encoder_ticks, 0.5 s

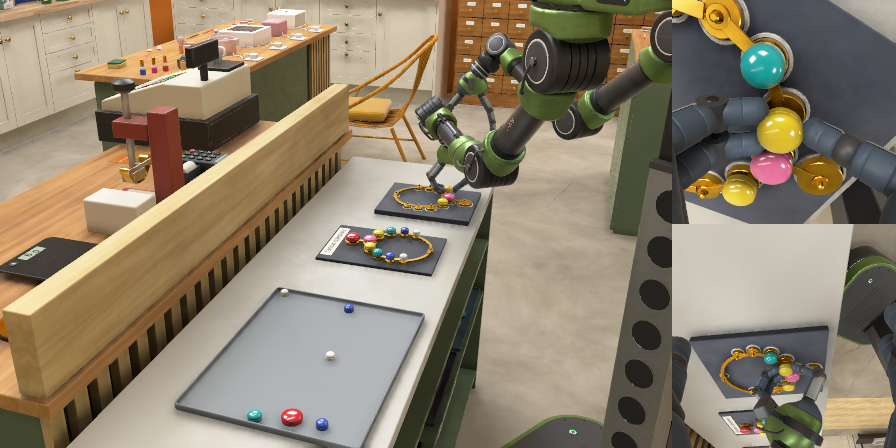R joints 9 41 77 35 -93 153, 700 -231 992, -14 22 -97, -84 -54 0, 126, tips 0 -75 146, 12 74 147, -12 74 147. L joints -22 35 67 37 -106 87, 597 -51 852, 4 5 -100, -57 -82 -7, 19, tips 0 19 129, 12 -18 130, -12 -18 130. Torso joints 595. Base. Camera -712 1380 1608, 72 -57 -41, -62 -79 0
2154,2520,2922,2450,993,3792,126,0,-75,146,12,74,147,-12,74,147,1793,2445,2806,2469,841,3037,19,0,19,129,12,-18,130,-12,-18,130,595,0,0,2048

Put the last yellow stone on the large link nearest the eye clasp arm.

2154,2520,2922,2450,993,3792,126,0,-75,146,12,74,147,-12,74,147,1791,2445,2800,2468,847,3034,5,0,14,127,12,-14,129,-12,-15,129,595,0,0,2048
